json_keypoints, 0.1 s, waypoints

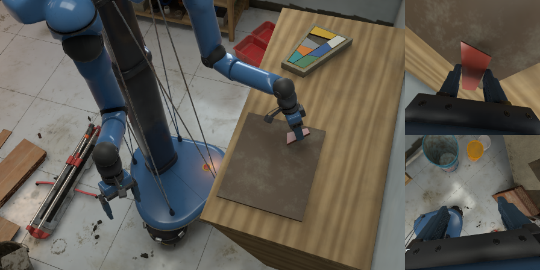R 347 -399 199, 27 -18 -95, -8 -98 17, 94. L 528 267 86, 35 6 -94, -80 54 -26, 44. Base. Camera 1039 -545 1511, -45 33 -83, 68 72 -8
{"right": {"points": [315.2, -377.4, 312.2, 352.0, -343.1, 189.2, 342.6, -455.2, 208.0]}, "left": {"points": [486.5, 260.2, 198.7, 502.7, 284.2, 77.9, 553.5, 249.8, 94.7]}, "base": [0.0, 0.0, 0.000]}

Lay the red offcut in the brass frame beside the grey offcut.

{"right": {"points": [315.1, -377.7, 311.7, 351.5, -342.9, 188.8, 343.3, -455.0, 207.4]}, "left": {"points": [425.1, 313.0, 192.0, 461.2, 340.5, 77.8, 507.2, 325.9, 101.4]}, "base": [0.2, -0.2, 0.000]}
